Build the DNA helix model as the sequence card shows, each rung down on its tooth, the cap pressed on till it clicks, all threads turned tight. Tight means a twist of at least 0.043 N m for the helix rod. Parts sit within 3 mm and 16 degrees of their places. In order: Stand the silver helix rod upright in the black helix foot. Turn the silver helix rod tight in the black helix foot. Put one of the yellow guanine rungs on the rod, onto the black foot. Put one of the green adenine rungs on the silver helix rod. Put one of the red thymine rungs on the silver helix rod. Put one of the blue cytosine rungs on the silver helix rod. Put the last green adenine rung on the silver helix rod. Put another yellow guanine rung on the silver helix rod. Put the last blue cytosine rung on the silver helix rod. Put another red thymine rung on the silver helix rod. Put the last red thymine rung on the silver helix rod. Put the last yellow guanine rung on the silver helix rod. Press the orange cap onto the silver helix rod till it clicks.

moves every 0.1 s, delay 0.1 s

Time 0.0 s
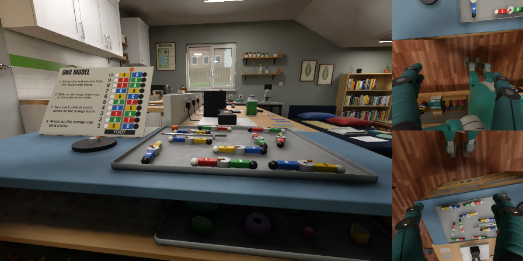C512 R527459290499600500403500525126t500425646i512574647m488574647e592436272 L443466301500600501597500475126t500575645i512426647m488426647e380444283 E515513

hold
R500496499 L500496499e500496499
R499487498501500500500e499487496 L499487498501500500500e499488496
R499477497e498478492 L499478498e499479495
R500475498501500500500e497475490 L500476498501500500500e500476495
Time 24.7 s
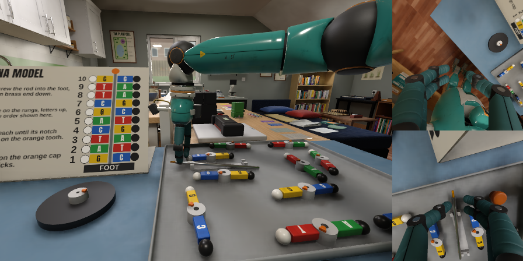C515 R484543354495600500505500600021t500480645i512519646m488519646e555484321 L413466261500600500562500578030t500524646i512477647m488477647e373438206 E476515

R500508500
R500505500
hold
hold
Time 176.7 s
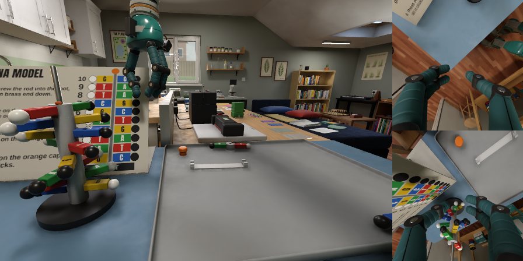C515 R468502351495599486586497449030t500476645i512523647m488523647e533448316 L383480275500600500576500435030t500524645i512477647m488477647e371444205 E476515

R556516530500526500500
R557517529500526500500
R556519529501526500500e539503501
R555520529501526500500
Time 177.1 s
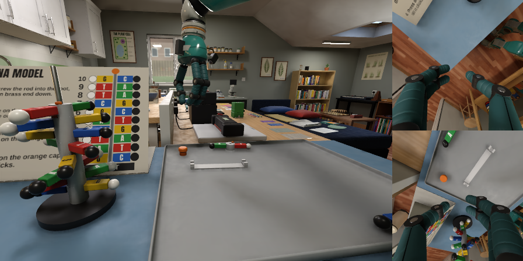C515 R492509365489599490560498420030t500476645i512523647m488523647e553450320 L383480275500600500576500435030t500524645i512477647m488477647e371444205 E476515

R554521528501525500500
R554525528501525500500
R552528527501524500500
R548531525501522500500
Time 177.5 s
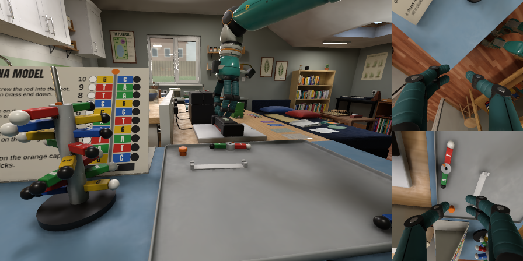C515 R515519378486599496526499403030t500476645i512523647m488523647e567454320 L383480275500600500576500435030t500524645i512477647m488477647e371444205 E476515

R538533520501518499500
R527532514500513499500
R514525507500507500500
R505517503
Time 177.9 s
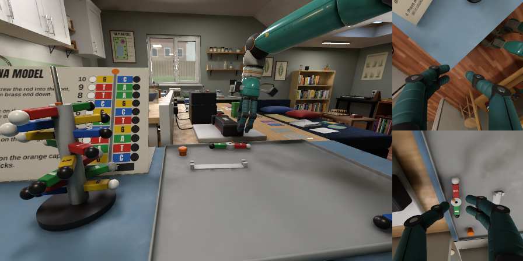C515 R532532387486599500498499400030t500476645i512523647m488523647e571462320 L383480275500600500576500435030t500524645i512477647m488477647e371444205 E476515

R501508501
hold
hold
hold
R499504500t500502499i500498499m500498499
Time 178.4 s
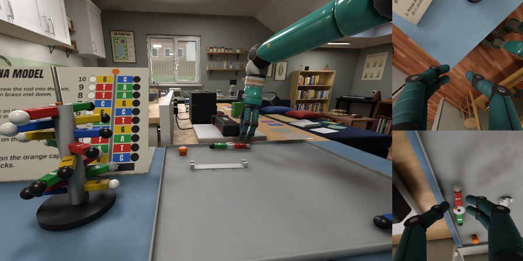C515 R533537388486599500496500400030t500476645i512523647m488523647e571464320 L383480275500600500576500435030t500524645i512477647m488477647e371444205 E476515

R497509499t500506498i500495498m500494498
R496517499500499499500t500502500i500498500m500498500
R497522499t500506499i500495499m500495499
R498520500t500499501i500501501m500501501
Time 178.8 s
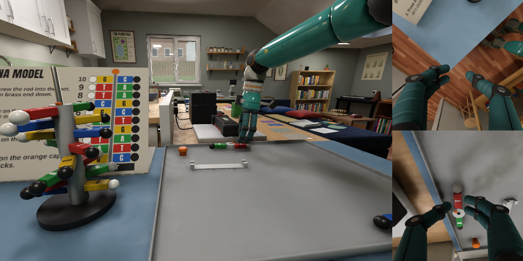C515 R532542388487599500497500400023t500480644i512520646m488520646e570466321 L383480275500600500576500435030t500524645i512477647m488477647e371444205 E476515

R499512500501500500500t500502500i500498500m500498500
R500506500t500497501i500502501m500502501
R500502500
hold
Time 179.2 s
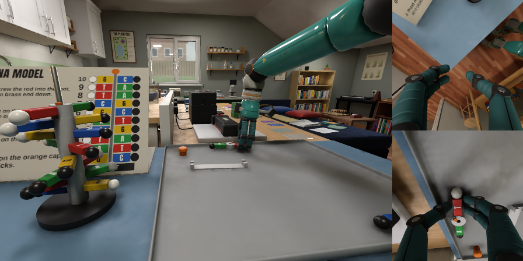C515 R532547388487599501497500400022t500480645i512519646m488519646e569469321 L383480275500600500576500435030t500524645i512477647m488477647e371444205 E476515

hold
Rt500503500i500496500m500496500
Rt500504500i500495500m500495500
Rt500504500i500495500m500495500
Rt500504500i500495500m500495500
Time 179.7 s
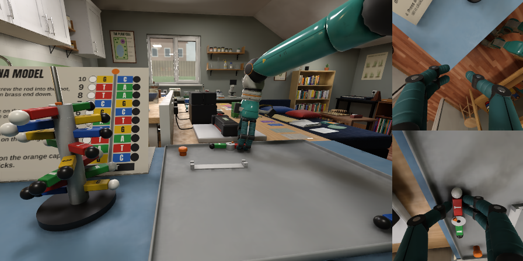C515 R532547388487599501497500400018t500482645i512517647m488517647e569470321 L383480275500600500576500435030t500524645i512477647m488477647e371444205 E476515

Rt500504500i500495500m500495500
Rt500499500i500495500m500497500
Rt500505498i500496498m500496498
Rt500515493i500490495m500489495
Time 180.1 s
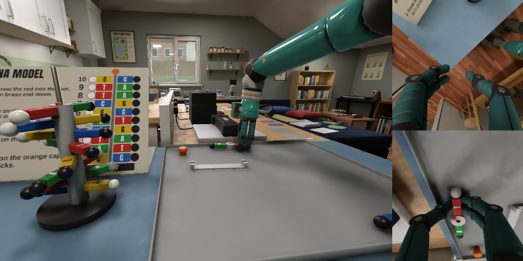C515 R532547388487599501497500400015t500482646i512513647m488514647e569469321 L383480275500600500576500435030t500524645i512477647m488477647e371444205 E476515

Rt500524488i500484492m500483492
Rt500525488i500483492m500482492
R500499500i500482492
R500494500t500523489m500481492
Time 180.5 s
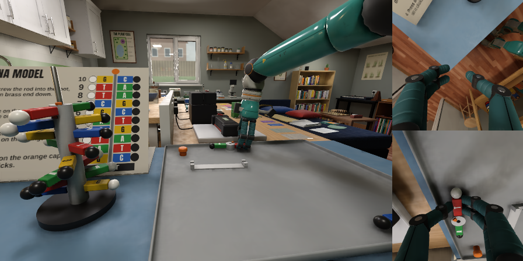C515 R532547388487599501497500400011t500485644i512513646m488513646e569469321 L383480275500600500576500435030t500524645i512477647m488477647e371444205 E476515

R499486499
R496474495500502500500
R491464490500504500500
R482455483500507501500e512466494
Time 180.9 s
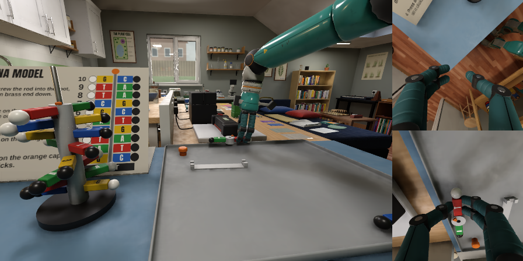C515 R530539386487599501495501400011t500485644i512513646m488513646e571466320 L383480275500600500576500435030t500524645i512477647m488477647e371444205 E476515

R475452475499510501500
R469453468499513501500
R465458464499514500500
R463462462499515500500
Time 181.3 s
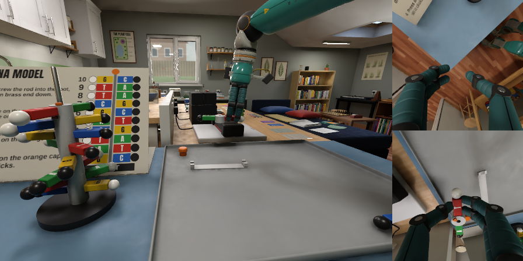C515 R519519375487599503479501402011t500485644i512513646m488513646e576451317 L383480275500600500576500435030t500524645i512477647m488477647e371444205 E476515

R461466461499516501500
R459469459500517501500
R458470458499517500500e484475495
R457472458499517500500
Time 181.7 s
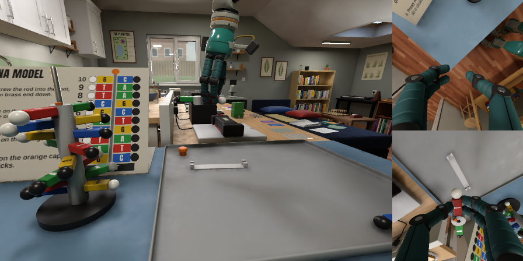C515 R503504357488599507457501410011t500485644i512513646m488513646e575441314 L383480275500600500576500435030t500524645i512477647m488477647e371444205 E476515

R456473457499518501500
R456476456499517501500
R457477457500517501500
R456478456500516500500e463478491
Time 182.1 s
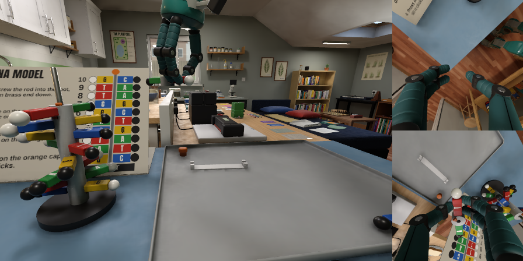C515 R484493338489599509436500424011t500485644i512513646m488513646e564431312 L383480275500600500576500435030t500524645i512477647m488477647e371444205 E476515

R456480455499515500500e461476487
R455482455499515501500e458481487
R454483455500514501500e457484485
R454489454500512501500e454486482
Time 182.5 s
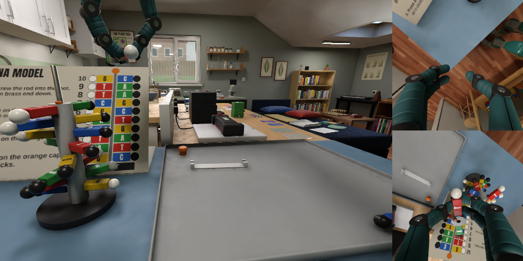C515 R465484319491599511420500440011t500485644i512513646m488513647e548421308 L383479275500600500576500435030t500524645i512477647m488477647e371444205 E476515

R456494456500510501500
R461498460500508501500
R468502467499505500500
R478505478499502500500
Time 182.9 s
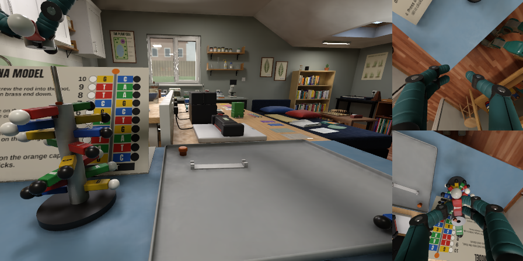C515 R448483300493599512412500452011t500485644i512513646m488513647e529417299 L383480275500600500576500435030t500524645i512477647m488477647e371444205 E476515

R487504488
R494502495
hold
hold
